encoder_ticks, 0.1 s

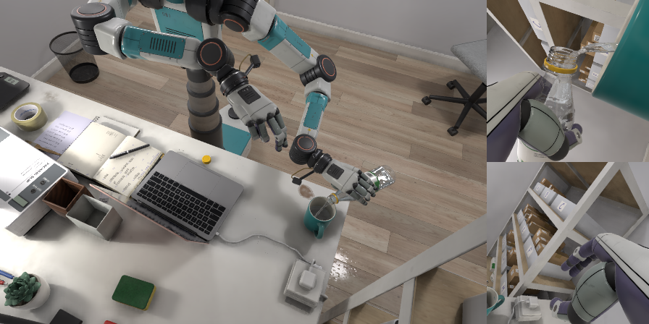R joints 104 -21 -87 75 -133 42 -119, 420 445 350, 20 46 -87, 45 74 49, 42, tips 15 19 122, 23 76 123, 6 77 123, -9 32 78, -18 32 70. L joints -25 46 24 105 -35 -69 64, 326 709 104, -6 80 -60, -53 -54 -66, 16, tips 19 -34 118, 20 -65 121, 5 -64 121, -12 -72 119, -28 -79 107. Torso joints 353. Camera 842 544 898, -52 -21 -83, -40 92 2
3228,1812,1061,2904,537,2526,695,42,15,19,122,23,76,123,6,77,123,-9,32,78,-18,32,70,1762,2575,2323,3245,1653,1260,2773,16,19,-34,118,20,-65,121,5,-64,121,-12,-72,119,-28,-79,107,353

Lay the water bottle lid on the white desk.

3228,1812,1061,2904,537,2526,695,42,15,19,122,23,76,123,6,77,123,-9,32,78,-18,32,71,1759,2580,2322,3250,1649,1252,2762,1,21,-69,100,20,-53,118,5,-56,118,-12,-67,118,-28,-77,107,353
